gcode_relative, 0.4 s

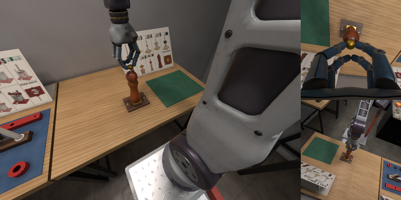R 714 43 251, -1 0 -100, -20 98 1, 20, tips 19 -18 146, 18 17 146, -18 7 142, -18 -8 142. Camera 299 153 483, 57 -31 -76, -48 -88 0

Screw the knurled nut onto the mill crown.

G91 G1 X0.0 Y-0.1 Z-2.6 A0.0 B0.0 C0.0 S5.1
